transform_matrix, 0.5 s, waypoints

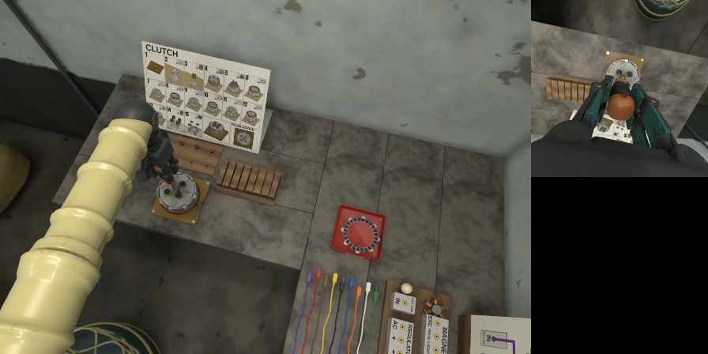R 775 -183 270, -1 3 -100, -5 100 3, 31. Base. Camera 543 -580 1071, 37 17 -91, 41 -91 0
matrix: -0.999 -0.051 -0.010 0.775 -0.051 0.998 0.029 -0.183 0.008 0.030 -1.000 0.270; gripper: 0.031
base: 0.000 0.000 0.000

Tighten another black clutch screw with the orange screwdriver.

matrix: -0.434 0.901 0.010 0.771 0.901 0.434 0.020 -0.187 0.013 0.017 -1.000 0.266; gripper: 0.000
